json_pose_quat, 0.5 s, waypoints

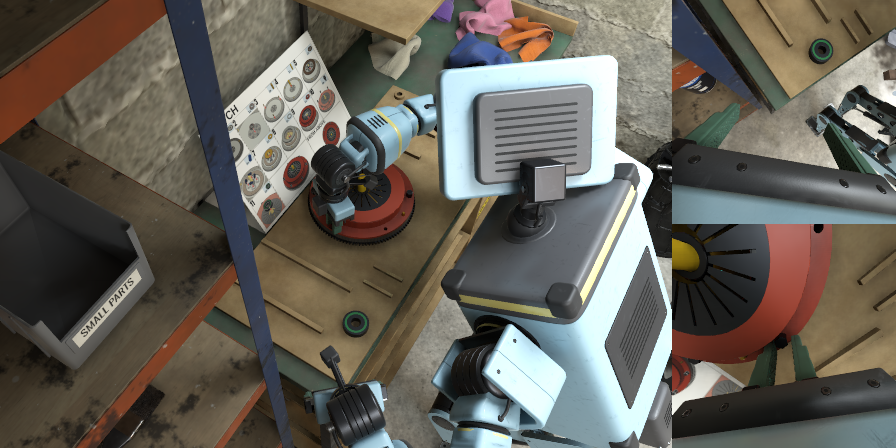R 537 47 70, 0 0 -100, -87 49 0, 21. L 289 398 154, 33 -35 -88, -72 -70 0, 110. Base. Camera 89 724 1237, 31 -48 -82, -84 -55 0
{"right": {"position": [0.537, 0.047, 0.070], "rotation": [0.001, 0.506, -0.862, 0.001], "gripper": 0.021}, "left": {"position": [0.289, 0.398, 0.154], "rotation": [0.098, 0.892, -0.378, 0.227], "gripper": 0.110}, "base": [0.000, 0.000, 0.000]}

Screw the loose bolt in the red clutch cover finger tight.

{"right": {"position": [0.533, 0.047, 0.071], "rotation": [0.001, 0.733, -0.680, 0.002]}}
